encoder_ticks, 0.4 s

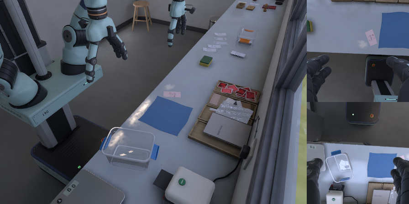R joints -34 25 -3 80 -48 103 -88, 530 -45 365, 0 0 -100, 0 100 0, 152, tips 0 -92 177, 15 90 178, -15 90 178. L joints 2 23 -6 71 -49 101 59, 603 407 314, -1 1 -100, 10 -99 -1, 129, tips 0 77 177, 15 -75 178, -15 -75 178. Torso joints 461. Camera 1009 -528 773, -37 64 -67, 87 50 0
1660,2332,2018,2964,1500,3223,1049,152,0,-92,177,15,90,178,-15,90,178,2071,2310,1978,2860,1488,3195,2719,129,0,77,177,15,-75,178,-15,-75,178,461

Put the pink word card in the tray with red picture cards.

1660,2332,2018,2965,1500,3223,1049,152,0,-92,177,15,90,178,-15,90,178,2066,2319,1977,2933,1527,3088,2850,104,0,67,177,15,-57,178,-15,-57,178,461
